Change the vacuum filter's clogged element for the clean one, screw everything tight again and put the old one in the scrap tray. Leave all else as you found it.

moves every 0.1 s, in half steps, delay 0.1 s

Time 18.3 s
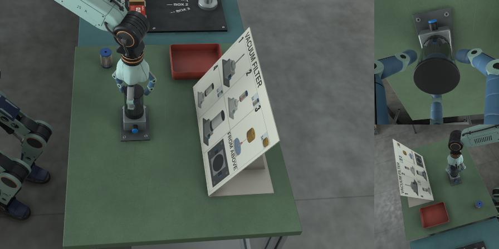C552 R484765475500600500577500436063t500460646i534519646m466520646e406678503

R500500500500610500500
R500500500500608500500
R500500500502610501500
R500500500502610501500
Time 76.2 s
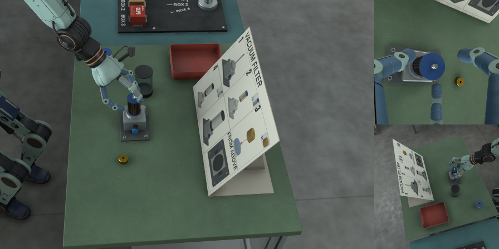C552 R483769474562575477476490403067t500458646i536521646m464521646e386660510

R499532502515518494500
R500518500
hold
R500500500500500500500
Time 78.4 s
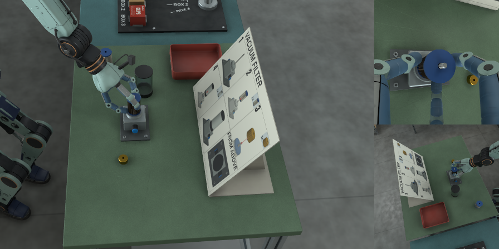C552 R483775474562575477466499406043t500468646i524514647m475514647e390663508

Rt500515495i483490492m517490492
R500496500
R500480500
R500460500i485490493
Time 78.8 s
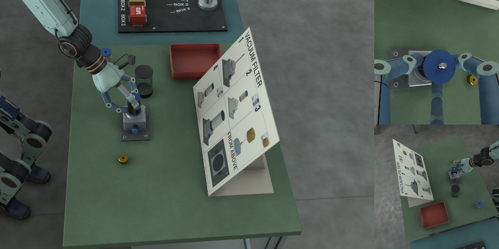C552 R483774474562575477466499406038t500470646i522513646m478514645e390663508

R500444500i486490493m515489493
R502436501
R502434501
R505438504
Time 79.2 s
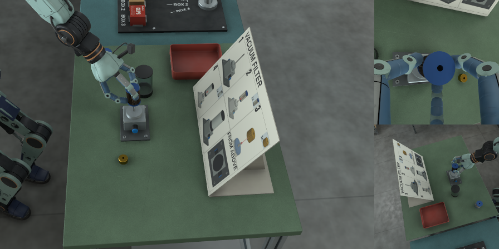C552 R483762474562575477466499406037t500470646i520513645m478513645e384658510

R517444520501496498500i489489493m514490493
R532452540501490498500
R545472561500484500500t500514495i491489495m509492496
R555486577500482500500
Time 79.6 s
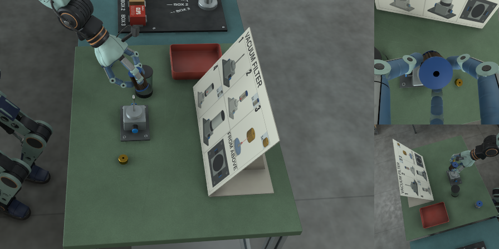C552 R487751480563575480471500404034t500470646i519512644m481511644e379655513

R562500585500480500500
R562508585501480498500
R560512584501480498500i491488495m508491496
R562514585500480497500
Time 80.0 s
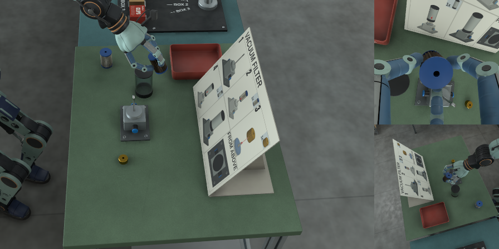C552 R501751497565575490485500401034t500470646i519512645m481512645e385659515

R560520584500482497500
R560524584501482498500
R560526584501484498500i491488494m507491495
R559528583500484497500
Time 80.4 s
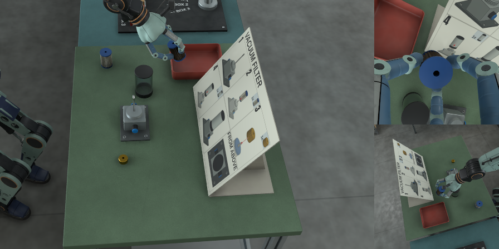C552 R515755515567575499499499400034t500470646i520512645m481511645e396665519

R557534581500484497500
R557538579501486498500i492488495m506492496
R555544574501488498500
R547548565501490498500
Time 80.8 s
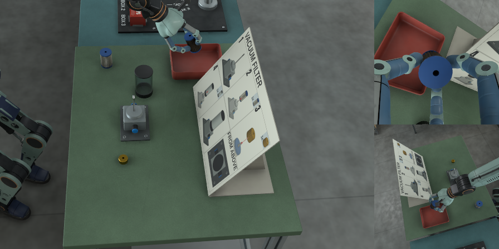C552 R528763533567574506509499400034t500469646i520511645m481511644e407676524

R533542548501492496500
R521532531501494496500
R510518513
R503506503i493487495m505492497
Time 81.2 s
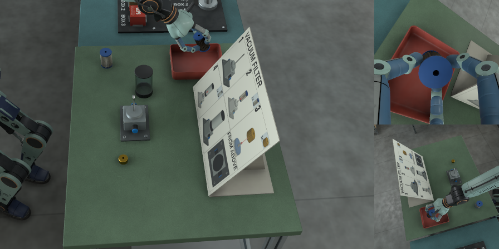C552 R535771542567573509514499401034t500469646i520511645m481511644e415686528

hold
hold
R499514494498500509500
R501532490497500519500m504492497
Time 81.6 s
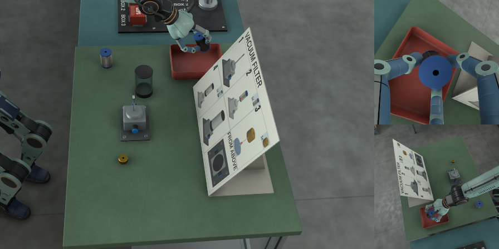C552 R535771542567574509515499401034t500469646i520511645m481511644e416686528

R501552490498498522500
R501564493498498522500
R500556497495498522500m503491497
R500544500495496519500
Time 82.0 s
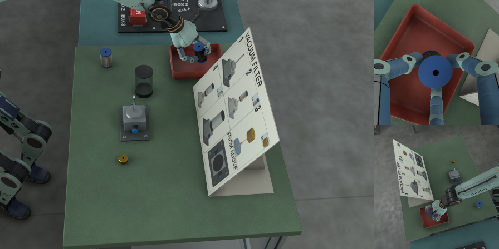C552 R535784540554584509515500401034t500469646i520511645m481510644e421695528

R500532500497498513500
R501522498499500507500
R500510500
Rt500516494m502493499
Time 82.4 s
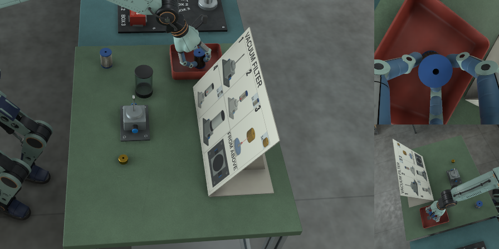C552 R535789540547588508517500401034t500468646i521510645m481509644e425703529

hold
hold
R498506499499498502500t500508497i496494497m501496499
R500504500t500499500i499500500m500500499
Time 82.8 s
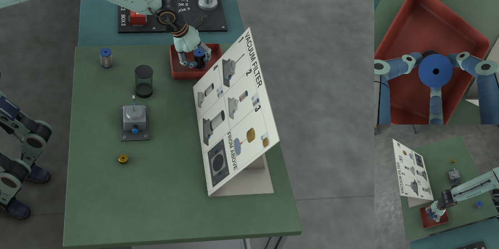C552 R535789540547588508517500401034t500469646i521510645m481509644e425703529

R500502500497498500500t500498500i502501500m498501500
R500496500497496500500t500496500i503502500m496502500
R500476500496488499500t500490500i512507500m487508501
R496456499491482498500i512508501m487508502
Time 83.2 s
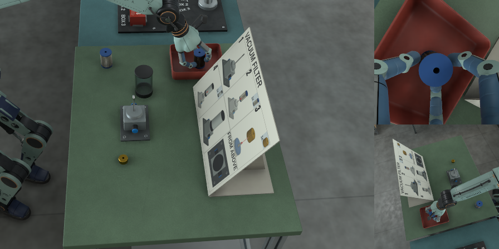C552 R535788540546589508520498402042t500464646i524512646m478511644e425703529

R473444498488476495500t500497500i509506501m490507502
R446438499487474497500m495504501
R420446496487474497500t500502500i501502500
R404462496486474498500
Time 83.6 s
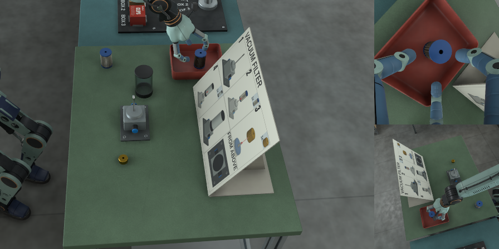C552 R527776540547588508537489408063t500459646i534519647m467519646e419691528

R397474495487474500500m499501500
R394480495487472500500
R396488494487472500500
R397492495487474503500
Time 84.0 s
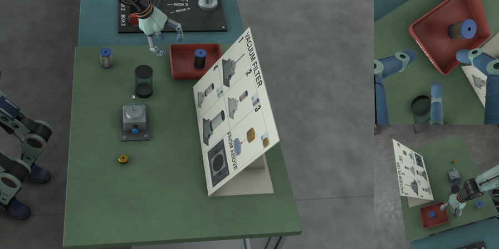C552 R504771539547588509555479419064t500460646i535520646m466520646e403672526

R394494495488476514500
R397498495488480527500
R397502495487482531500
R397504495486484533500
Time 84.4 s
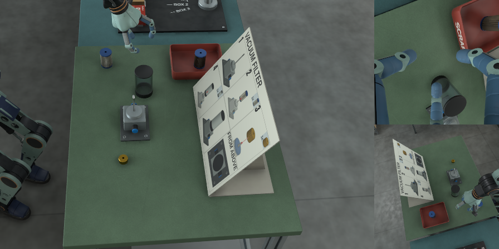C552 R481770539535593508570480432064t500460646i535520646m466520646e391661525

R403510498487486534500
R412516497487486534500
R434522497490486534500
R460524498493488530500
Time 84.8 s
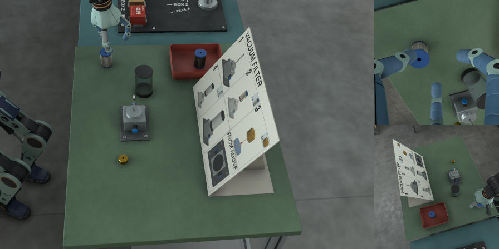C552 R460772539512599502581492441064t500460646i535520646m466520646e385658526

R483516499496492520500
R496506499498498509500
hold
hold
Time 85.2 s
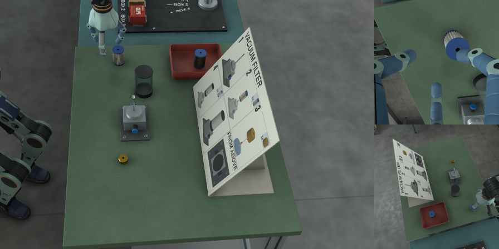C552 R456775538500600500584500445064t500460646i535520646m466520646e388660526

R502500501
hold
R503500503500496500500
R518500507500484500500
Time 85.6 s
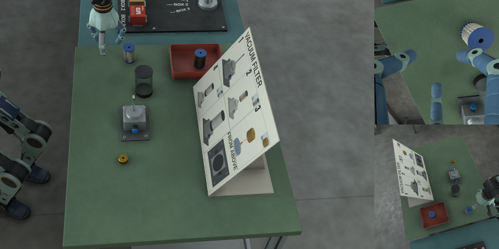C552 R456775538500600500584500445064t500460646i535520646m466520646e389660526

R537500515500470500500
R560502524500462500500
R572502529500460500500
R562502526500460500500
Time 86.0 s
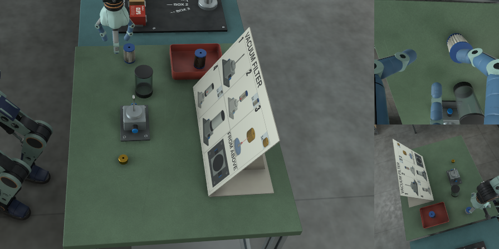C552 R466775542499600500594501466064t500460646i535520646m466520646e394664528

R543500517500464497500
R522500508500478497500
hold
hold
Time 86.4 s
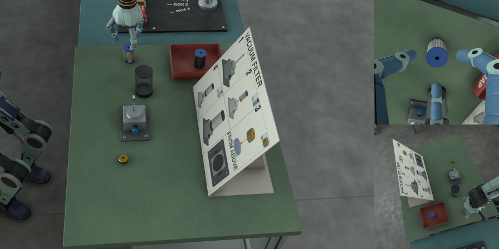C552 R474775545500600500599500487064t500460646i535520646m466520646e401669531

hold
R500516500500484500500t500501500i498499500m502499500
R500534500500468500500t500506499i492495498m508496499
R500546500500462500500t500502500i497498500m502499500
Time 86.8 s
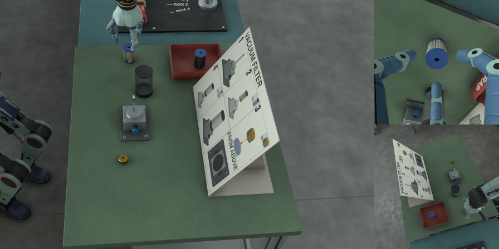C552 R474778545500600500600500495062t500460646i534520646m467519646e401670531

R500548500500460500500t500507499i491495498m509495498
R500542500501462498500t500500501i502501501m498501501
R500534500500464500500
R500518500500478500500
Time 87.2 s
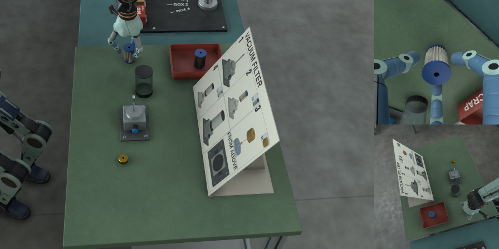C552 R474787545500600500597500524051t500465646i529516646m471517646e405674531

hold
hold
hold
Rt500505500i496498500m504497500
hold
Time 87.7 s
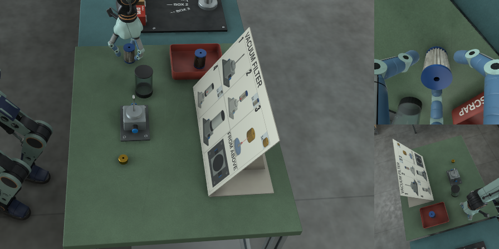C552 R474789545500600500595500530057t500464647i531518646m469518647e406675531

Rt500505500i496498500m504497500
Rt500505500i496498500m505497500
Rt500505500i496498500
Rt500505500i496498500m505498500
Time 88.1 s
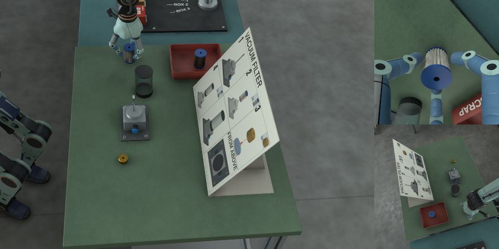C552 R475789545500600500595500530044t500471647i526515646m474515647e406675531

Rt500505500i496498500m505498500
Rt500505500i496497500m505497500
Rt500501500i496497500m500499500
Rt500506497i493496497m508495496
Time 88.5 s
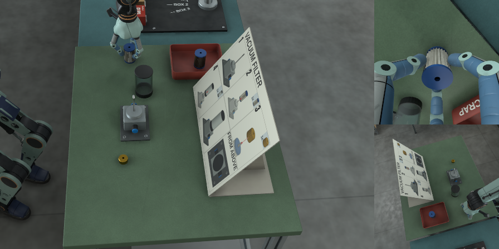C552 R474789545500600500595500530036t500475647i523514647m478513647e406675531

Rt500512494i486492493m515491492
Rt500513495i486492493m516491493
R500488500500490500500m514492494
R500470497500474500500t500511496
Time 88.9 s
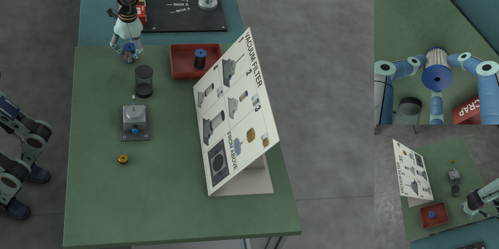C552 R474789545500600500595500531033t500476646i522513646m479513646e406675531

R502448486500464500500
R504428467500462500500
R509422448500462500500t500513495i485491493m516490493
R514428431500462500500t500515494i483490491m518489491
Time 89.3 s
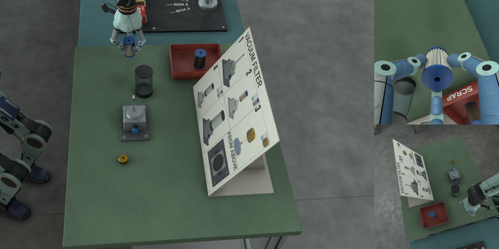C552 R475776540500600500584500555033t500476646i522513646m479513646e402670529

R515436419500462500500t500516493i481489490m520488490
R514444415500462500500
R515452411499460502500
R514458408499460502500
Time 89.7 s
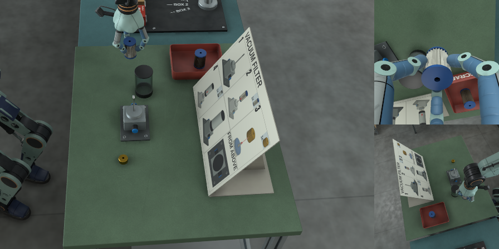C552 R477762522500600501564499577033t500476646i522513646m479513646e397666522

R517462405500462500500
R517464405498462499500
R517470402498460499500
R516476399498460499500
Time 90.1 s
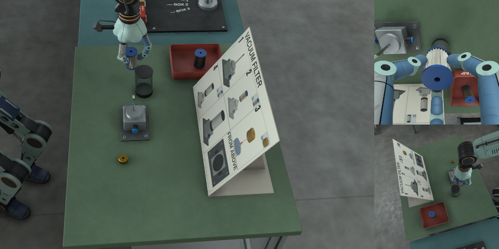C552 R480754501500600500539500592033t500476646i522513646m479513646e398667515

R516480399500462500500
R517486405499462502500
R514498421497460500500
R509512445498460499500
